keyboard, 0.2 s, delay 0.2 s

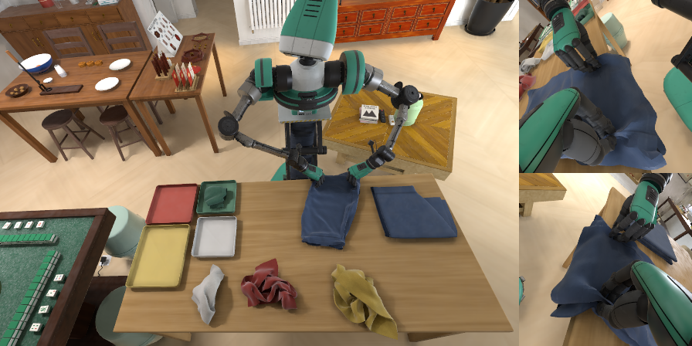R 188 1087 771, 5 100 -1, 98 -5 -18, 4, tips 15 42 123, 21 62 126, 4 61 125, -13 56 122, -28 56 109. L 378 1088 767, -5 100 -1, 99 5 13, 0, tips 15 -33 123, 20 -46 124, 5 -48 124, -12 -47 122, -28 -49 109. Base. Camera 1108, -7 79 61, 100 9 0

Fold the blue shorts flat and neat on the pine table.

R> a2 r11 s3 e1 x4 thumb -1 -1 1 middle 1 -1 0 L> d1 r12 s3 q1 thumb 1 -1 -1 middle 0 1 -1
